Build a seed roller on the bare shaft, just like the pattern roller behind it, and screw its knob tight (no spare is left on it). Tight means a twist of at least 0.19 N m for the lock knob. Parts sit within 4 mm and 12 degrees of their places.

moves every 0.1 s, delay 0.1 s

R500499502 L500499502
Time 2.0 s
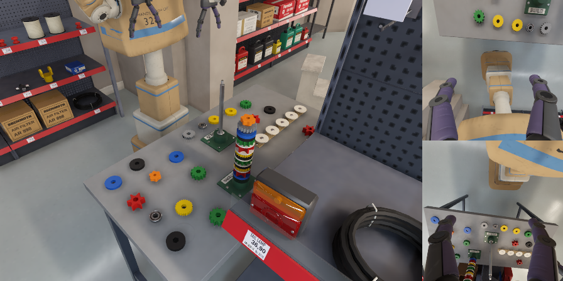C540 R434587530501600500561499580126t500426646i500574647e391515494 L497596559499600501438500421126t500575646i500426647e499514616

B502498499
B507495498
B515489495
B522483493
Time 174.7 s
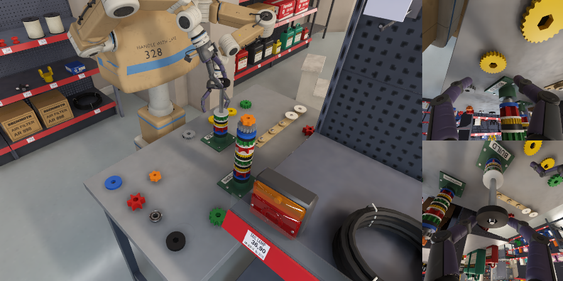C540 R511614473549586488524500597052t500465646i500534646e437539448 L504671510491586450599501484074t500546646i500455647e558590564

R498504500
R498504501
R498503500
hold
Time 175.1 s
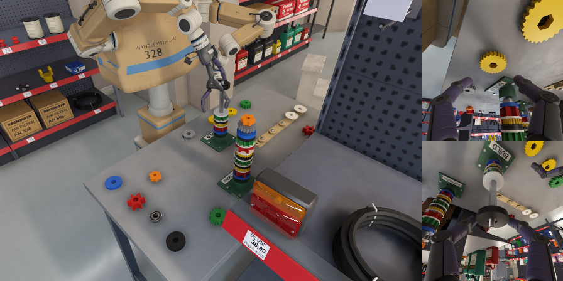C540 R511616473549586488524500597052t500465646i500534646e438540447 L504671510491586450599501484074t500546646i500455647e558590564

hold
hold
R498506501
R498514501
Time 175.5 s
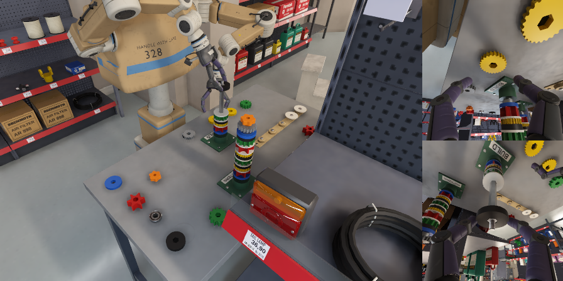C540 R511617473549586488524500597052t500465646i500534646e438540447 L504671510491586450599501485074t500546646i500455647e558590564

R498520500
R498523500
R498525500
R498526500e508514498
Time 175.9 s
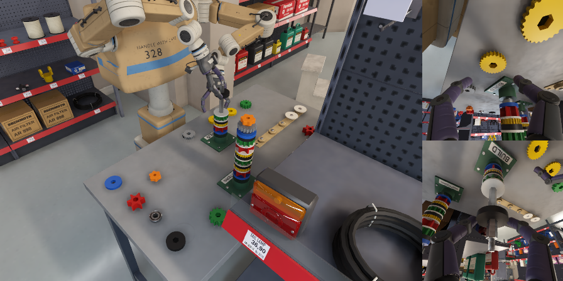C540 R510626473549586488524500597052t500465646i500534646e441544446 L504671510491586450599501485074t500546646i500455647e558590564

R498526500
R498525500
R498523500
R498521500
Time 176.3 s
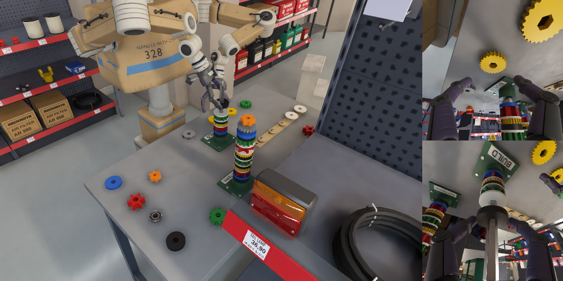C540 R511637473549586488524500597052t500465646i500534646e444551446 L504671510491586450599501484074t500546646i500455647e558590564

R498517500
R498511501
R498505501
R498501500
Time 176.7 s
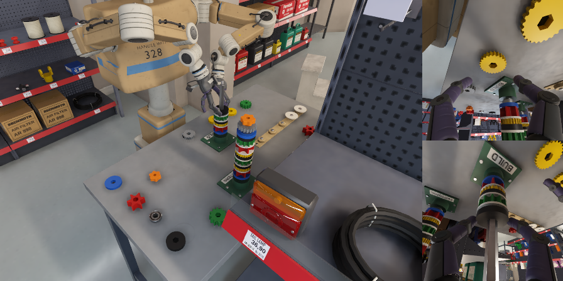C540 R510644473549586488524500597052t500465646i500534646e447556445 L504671510491586450599501484074t500546646i500455647e558590564

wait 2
Rt500505500i500493499
Rt500501500i500499500
Rt500498500i500502500
Rt500496500i500504500
Rt500490500i500510500
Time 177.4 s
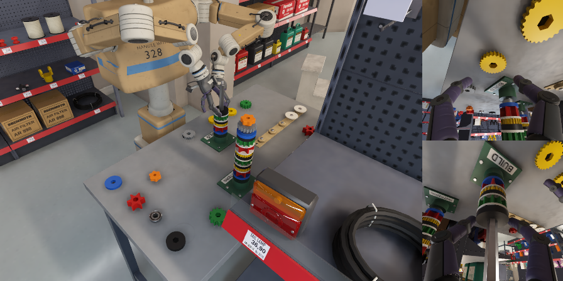C540 R510644473549586488524500597056t500463646i500536647e447556445 L504671510491586450599501484074t500546646i500455647e558590564

Ri500510500
Rt500495500i500507500
hold
R496498501
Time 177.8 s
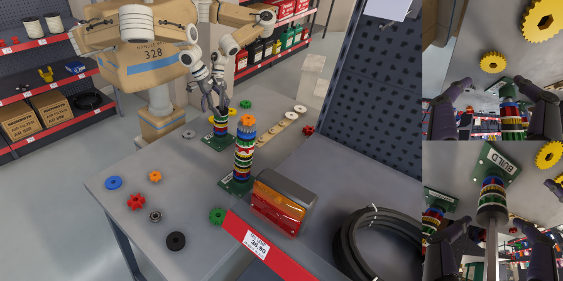C540 R510644473549586488524500597073t500454646i500544647e447556445 L504671510491586450599501485074t500546646i500455647e558590564

R492495502
R487492503
R482490503
R479488504
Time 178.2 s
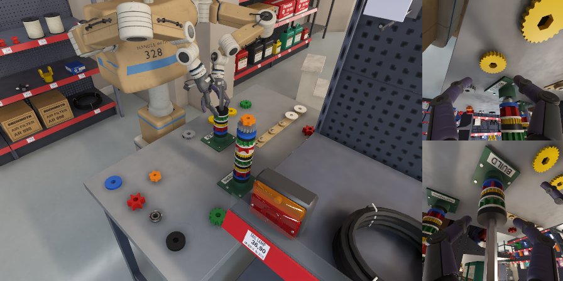C540 R507642474549586488524500597074t500454646i500545647e446555445 L504671510491586450599501484074t500546646i500455647e558590564

R477486505
R477486506
R478486506e491485501
R483490504
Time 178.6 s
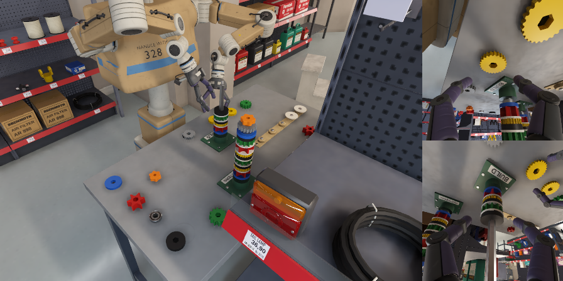C540 R498637476549586488524500597074t500454646i500545647e443550444 L504671510491586450599501484074t500546646i500455647e558590564

R490495502
hold
hold
hold
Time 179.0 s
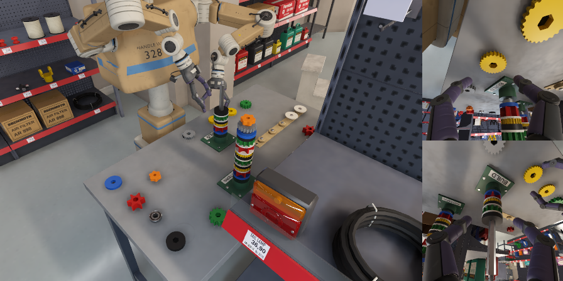C540 R495635476549586488524500597074t500454646i500545647e441546445 L504671510491586450599501484074t500546646i500455647e558590564

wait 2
R499498501
hold
R498499501
R498499501
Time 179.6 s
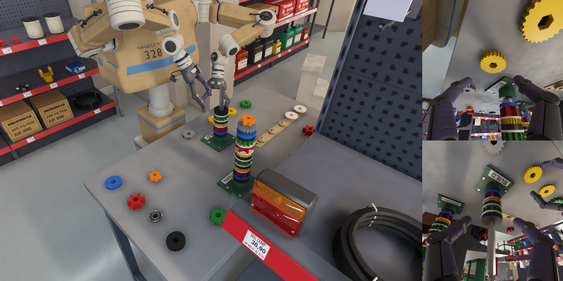C540 R495635477549586488524500597074t500454646i500545647e441546445 L504671510491586450599501484074t500546646i500455647e558590564

hold
R498499499t500505500i500495500
R494501494
R490503488t500505500i500495500
R486505481t500501500
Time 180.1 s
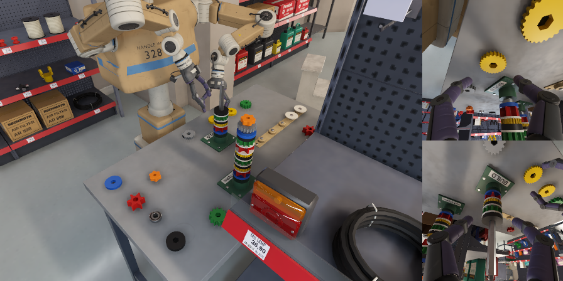C540 R495635476549586488524500597069t500457646i500543647e441547444 L504671510491586450599501484074t500546646i500455647e558590564

R484506476501501500500t500505499i500492499
R480508471500502500500t500502500i500497500
R477509467500503500500t500506499i500492499e476508473
R474510464500505500500t500499500i500502500 Le501498501
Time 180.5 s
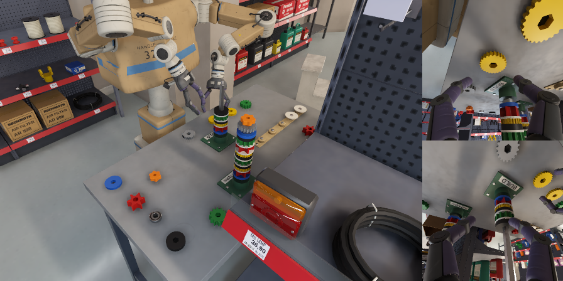C540 R489639466549586488525499597057t500462646i500536646e434550435 L504671510491586450599501484074t500546646i500455647e558590564

R474510464500506500500
R473512463499507500500i500504501
R474512462499508500500
R474512463500509500500
